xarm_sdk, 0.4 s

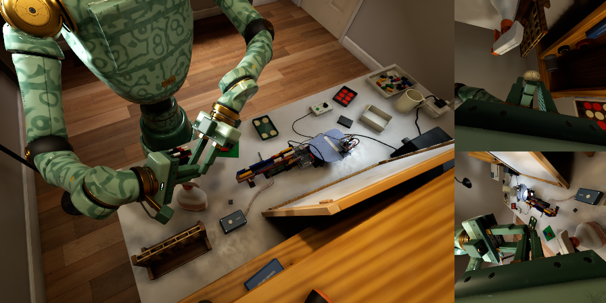R 514 -191 358, 18 82 -55, 25 -58 -78, 6. L 510 -177 365, 17 -81 -56, 95 0 30, 30. Base. Camera 712 -316 855, -32 38 -87, 72 70 5
right.set_servo_cartesian([514.3, -190.9, 358.0, -125.3, -17.8, -0.1])
right.set_gripper_position(43)
left.set_servo_cartesian([509.9, -177.1, 364.5, 152.0, 50.8, 67.7])
left.set_gripper_position(233)
base.move(0.0, 0.0, 0.0)

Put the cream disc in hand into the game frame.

right.set_servo_cartesian([514.2, -190.9, 358.0, -125.3, -17.9, -0.1])
right.set_gripper_position(0)
left.set_servo_cartesian([510.1, -176.4, 363.9, 152.0, 50.8, 67.7])
left.set_gripper_position(342)
